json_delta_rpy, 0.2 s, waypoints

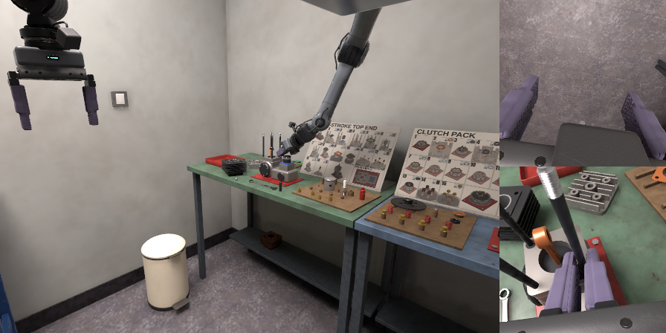R 553 -459 125, 81 -14 -57, -17 -99 0, 11. L 325 458 361, 0 0 -100, 0 -100 0, 94. Base. Camera -284 555 403, 70 -67 -25, -69 -72 -1

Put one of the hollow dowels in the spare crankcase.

{"right": {"position": {"x": 0.1, "y": 0.1, "z": 0.0}, "rotation": {"roll": 0.0, "pitch": 0.1, "yaw": -0.4}, "grip": 0.21}, "left": {"position": {"x": 0.1, "y": 0.0, "z": 0.1}}, "base": {"forward": -0.4, "left": 0.0, "turn_left": 0.0}}
